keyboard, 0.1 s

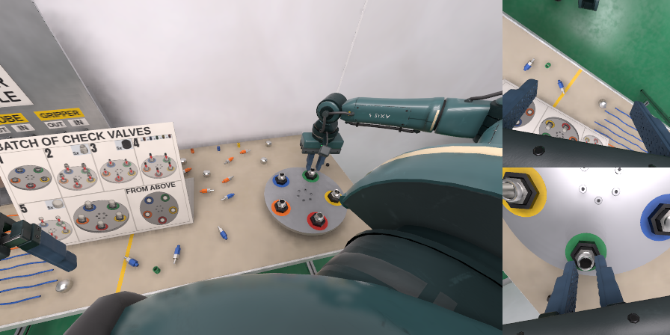R 207 443 454, 0 100 0, -100 0 1, 22. L -295 267 59, 0 100 0, -83 0 -56, 110. Base. Head -34 45. Camera 533, 0 70 71, 100 0 0

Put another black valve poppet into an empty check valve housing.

R> d7 r1 w6 e1
